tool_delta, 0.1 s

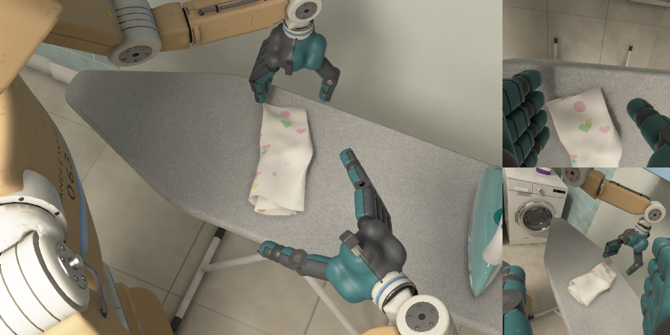R 157 1035 534, -48 34 81, 74 -34 58, 156, tips 0 -96 181, 43 93 184, 14 93 184, -14 93 184, -43 93 184. L 160 1283 975, 7 100 -2, 96 -7 -28, 108, tips 0 68 181, 43 -66 184, 14 -66 184, -14 -66 184, -43 -66 184. Camera 2240, 4 86 51, 100 -5 0

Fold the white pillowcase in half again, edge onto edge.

R500500500t500500500i500500500m500500500r500500500l500500500 L492496501502500497491t500496500i500505500m500505500r500505500l500505500
